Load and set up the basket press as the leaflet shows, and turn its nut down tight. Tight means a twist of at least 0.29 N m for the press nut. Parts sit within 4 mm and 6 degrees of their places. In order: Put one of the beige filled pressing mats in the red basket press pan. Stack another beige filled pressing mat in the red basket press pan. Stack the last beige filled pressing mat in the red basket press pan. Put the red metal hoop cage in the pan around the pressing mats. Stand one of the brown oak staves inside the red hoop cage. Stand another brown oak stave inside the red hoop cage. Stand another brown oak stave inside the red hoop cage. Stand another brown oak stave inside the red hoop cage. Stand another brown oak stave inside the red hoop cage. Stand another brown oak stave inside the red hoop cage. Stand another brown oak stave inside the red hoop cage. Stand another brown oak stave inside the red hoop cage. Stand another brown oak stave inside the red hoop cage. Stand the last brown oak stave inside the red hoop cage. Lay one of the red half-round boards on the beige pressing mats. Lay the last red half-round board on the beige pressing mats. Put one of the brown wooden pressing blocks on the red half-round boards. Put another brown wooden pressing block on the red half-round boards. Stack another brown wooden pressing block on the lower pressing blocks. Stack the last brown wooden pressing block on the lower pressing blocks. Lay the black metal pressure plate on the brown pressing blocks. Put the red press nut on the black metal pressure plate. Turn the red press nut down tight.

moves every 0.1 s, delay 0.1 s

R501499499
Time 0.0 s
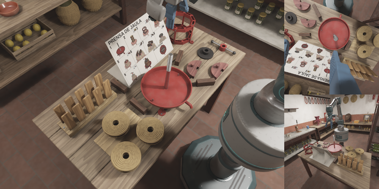C557 R529648424500600500439500421090e604553374

R499499497
R495499494500499500500
R489499488501497501500
R483501482501495501497
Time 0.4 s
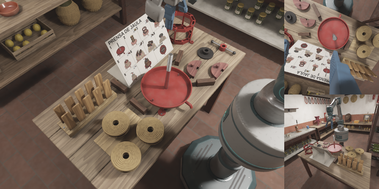C557 R527648423500600500440500420090e604553374

R478502475501493501507
R475503469501491500500
R474506464502489500500
R475509461502488499496
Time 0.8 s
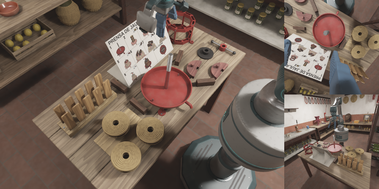C557 R517649411500600502449502414087e600554372

R478511460503486499500
R482512460503485498494
R485513462503484497500
R486513466504484497500
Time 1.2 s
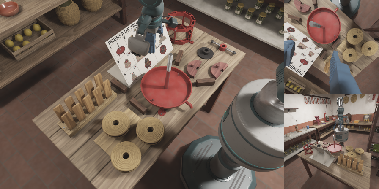C557 R508655394502600507468508406081e594556367

R489513469504484497500
R493512471504485496500
R496510476503487496500
R498508481503489497503
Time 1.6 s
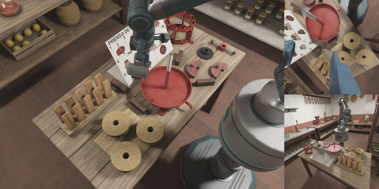C557 R503660381506599515491515402081e587558361

R500505487502492498500
R501504491501494499497
R502502496
R502500499500499500500
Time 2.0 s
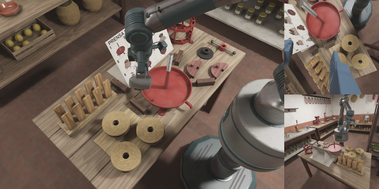C557 R503663376507598519503518402080e585559358

hold
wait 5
R502498500
R503497500
hold
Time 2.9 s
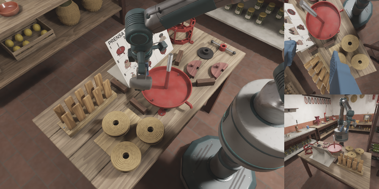C557 R503663376507598519503518402078e585559358

hold
hold
R501501498501498499500
R501502494501496499503
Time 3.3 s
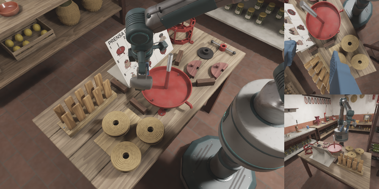C557 R503663376507598519504519402078e585559358

R501505490502493498503
R501507488503490497496
R501509485505487495500
R502511482505485494492
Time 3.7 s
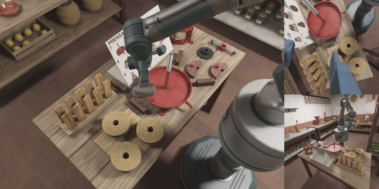C557 R503666371508597523516522404081e583560356

R502512482505484494500
R502512484506484494500
R502511485506484494500
R503512486506484494500
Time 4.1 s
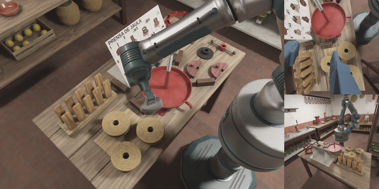C557 R503671364510593534540527413073e579563351

R504511487506484494500
R504511488506484493497
R504510488506484493500
R504511489506485493495
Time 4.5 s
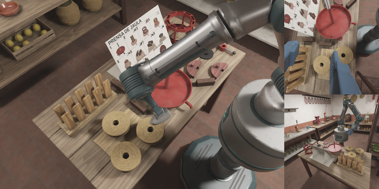C557 R504677359510589545563530428073e576565345

R504511490506485493505
R504511491506485492500
R504510491506485492500
R504510492506485492504
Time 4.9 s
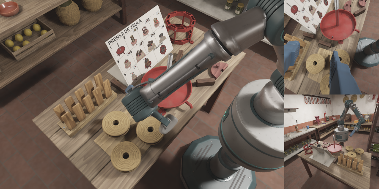C557 R505682354508583555580527447069e572569339

R504510492507485493500
R504510492507485492500
R504510491507485492500
R504510493507485492500
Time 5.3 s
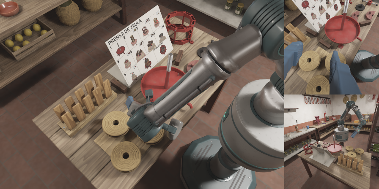C557 R506687351504576564593521469067e570572333

R504509494507486492500
R503508494507486491496
R503508494507486491500
R503509494507486492500
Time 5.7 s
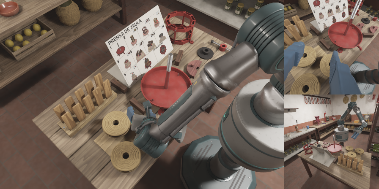C557 R507691348499569573599511492063e567576327

R503508495506488493500
R503506496505491494500
R502503497504493495500
R502501498503495497500
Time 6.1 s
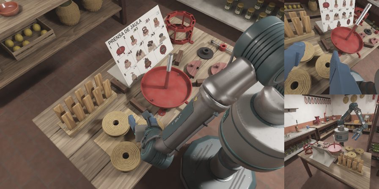C557 R508695346493563578600501508063e566580322

R502500499
hold
hold
hold
R502499500501499499503
